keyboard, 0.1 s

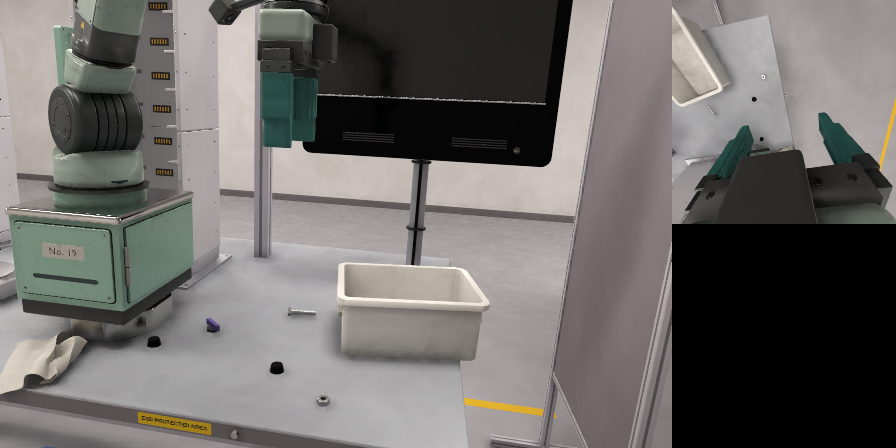R -49 34 564, 0 100 0, -19 0 -98, 94. Camera 426, 1 24 97, 100 -4 0

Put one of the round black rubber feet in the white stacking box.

-
